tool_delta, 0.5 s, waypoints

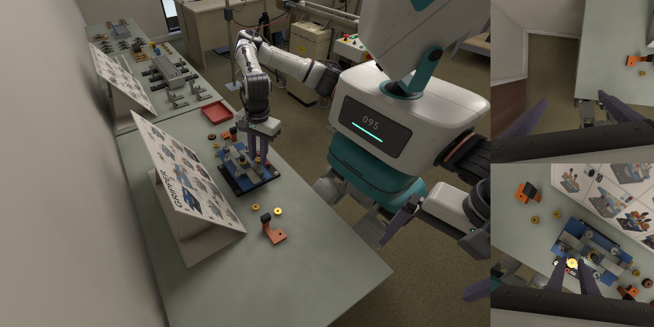R 15 555 539, 0 100 0, -81 1 58, 29. L 302 445 153, 0 100 0, -70 0 71, 128. Base. Camera 651, -4 73 68, 100 5 0

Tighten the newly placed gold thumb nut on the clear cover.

R500500500500500365500 L500500500 B500500500
